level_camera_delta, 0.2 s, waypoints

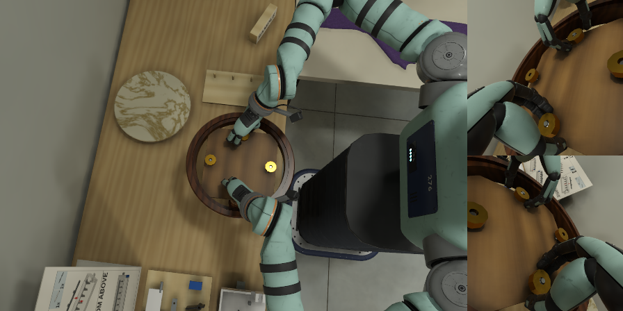R 43 857 276, 1 100 1, -81 1 -59, 35, tips 10 16 104, 21 62 105, 5 64 105. L 27 856 121, 1 100 -1, 72 -1 -69, 34, tips 13 -16 104, 20 -63 105, 6 -64 105. Base. Camera 1841, 2 97 25, 100 -2 0

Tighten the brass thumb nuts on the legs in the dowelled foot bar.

R499499499498376500501t502499500i500500500m500500500 L500500501500387502501t500500500m500501500 B500500500
